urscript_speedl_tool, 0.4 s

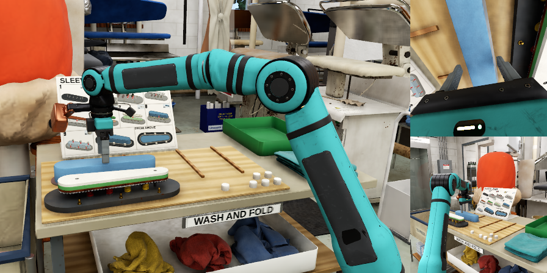R -293 409 1135, 0 100 0, 37 0 -93, 78. Base. Camera 490, 1 29 96, 100 -4 0

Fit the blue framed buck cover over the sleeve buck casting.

speedl(in_tool([0.000, -0.001, 0.067, 0.00, 0.00, 0.00]), a=5)
rq_move(74)
set_base([0.000, 0.000, 0.000])
